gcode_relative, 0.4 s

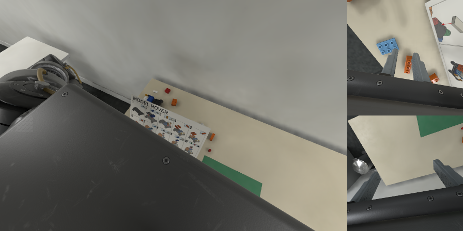R 357 -478 549, 0 0 -100, 0 100 0, 110. L 135 355 58, 0 1 -100, 82 -57 0, 29. Base. Head 32 62. Camera 105 34 831, 40 25 -88, 53 -85 0

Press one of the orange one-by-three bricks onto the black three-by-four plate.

T2 G91 G1 X-7.9 Y-39.7 Z-12.6 A-0.6 B0.1 C3.8 S29.3
